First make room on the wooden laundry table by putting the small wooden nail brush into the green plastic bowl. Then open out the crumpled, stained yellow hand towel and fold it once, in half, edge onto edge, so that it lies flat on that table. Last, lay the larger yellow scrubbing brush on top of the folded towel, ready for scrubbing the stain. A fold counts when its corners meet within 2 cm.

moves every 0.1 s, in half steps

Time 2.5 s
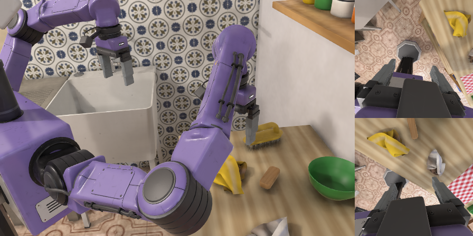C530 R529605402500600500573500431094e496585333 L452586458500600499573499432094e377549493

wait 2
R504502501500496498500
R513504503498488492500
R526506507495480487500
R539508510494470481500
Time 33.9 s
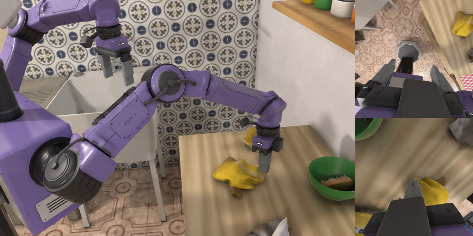C530 R559660431496599487436487424002e488573415 L452586458500600499573499432094e377549493

R486394503
R485388505504500497500
R485386505
R487384505504500497500
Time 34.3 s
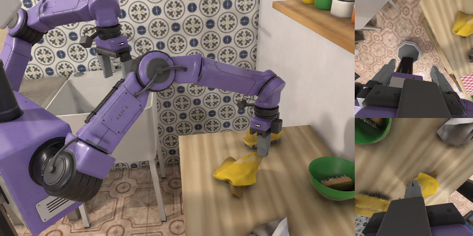C530 R557643431498599488436490424002e483563413 L452586458500600499573499432094e377549493

R487384505502500498500e466456484
R482384504504502497500e462456485
R476386505503502495500
R471386506
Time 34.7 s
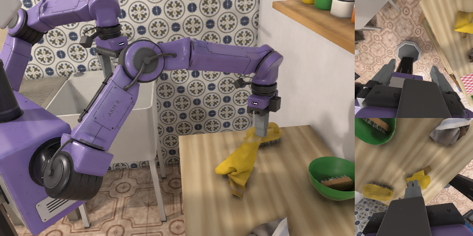C530 R555625432500600490435492424002e477556411 L452586458500600499573499432094e377549493

R467388509503500495500
R464390512504500497500
R462392514504500497500
R462392514504500497500
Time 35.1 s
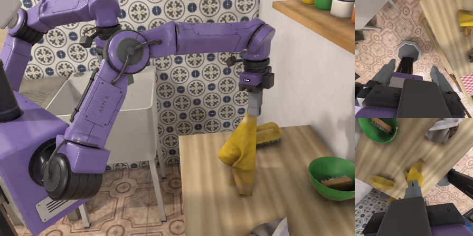C530 R550608434502600492435495424002e471550408 L452586458500600499573499432094e377549493

R464392514503500495500
R466396513505502495500
R469406510
R477424507504502497500
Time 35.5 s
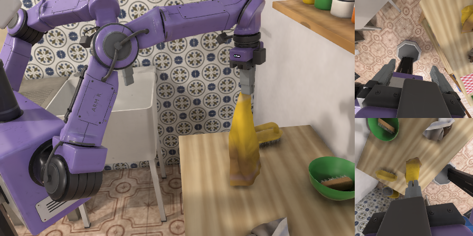C530 R544592436505600494434499425002e466546405 L452586458500600499573499432094e377549493

R485446505
hold
R496486503
hold
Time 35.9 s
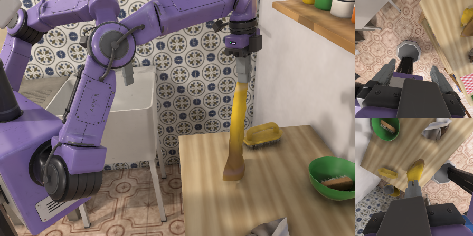C530 R542585436506600495434500425002e465545404 L452586458500600499573499432094e377549493

hold
hold
hold
hold
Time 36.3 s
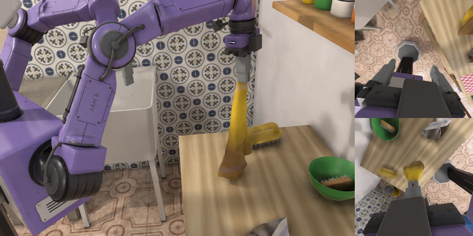C530 R542585437506600495434500425002e465545404 L452586458500600499573499432094e377549493

hold
hold
hold
hold
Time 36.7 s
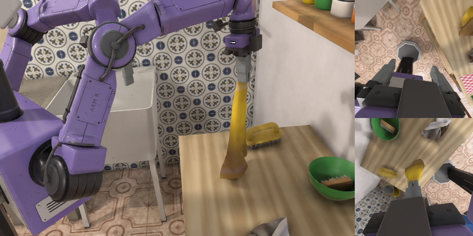C530 R542585437506600495434500425002e465545404 L452586458500600499573499432094e377549493

hold
hold
hold
hold
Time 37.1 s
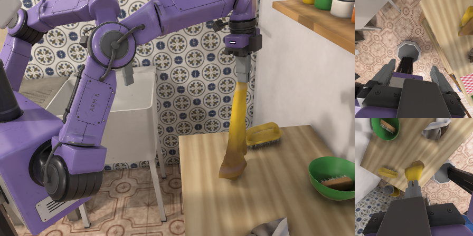C530 R542585437506600495434500425002e465545404 L452586458500600499573499432094e377549493

hold
hold
hold
hold
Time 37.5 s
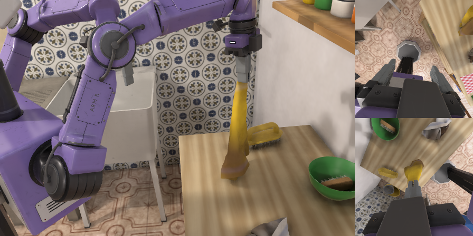C530 R542585437506600495434500425002e465545404 L452586458500600499573499432094e377549493

hold
hold
hold
hold
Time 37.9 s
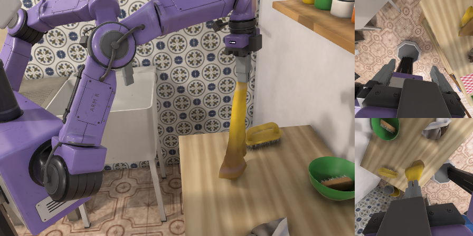C530 R542585437506600495434500425002e465545404 L452586458500600499573499432094e377549493

hold
hold
hold
hold
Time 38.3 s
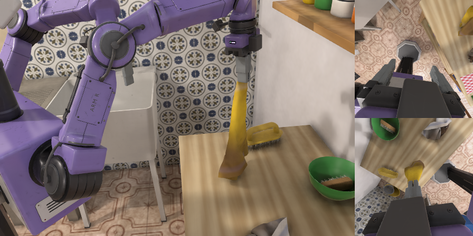C530 R542585437506600495434500425002e465545404 L452586458500600499573499432094e377549493

hold
hold
hold
hold
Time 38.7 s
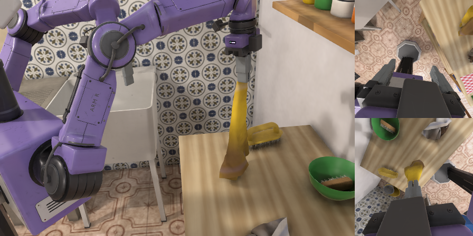C530 R542585437506600495434500425002e465545404 L452586458500600499573499432094e377549493

hold
hold
hold
hold
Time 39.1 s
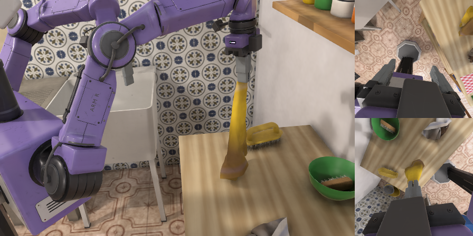C530 R542585437506600495434500425002e465545404 L452586458500600499573499432094e377549493

hold
hold
hold
R496492501
R490480502
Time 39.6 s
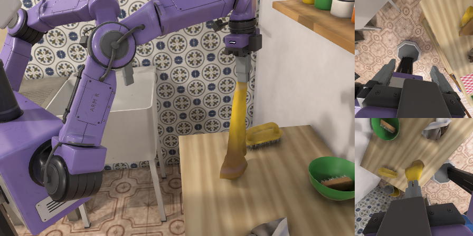C530 R542585437505600495434500425002e465545404 L452586458500600499573499432094e377549493

R481464506
R473448508
R467440511
R466438511
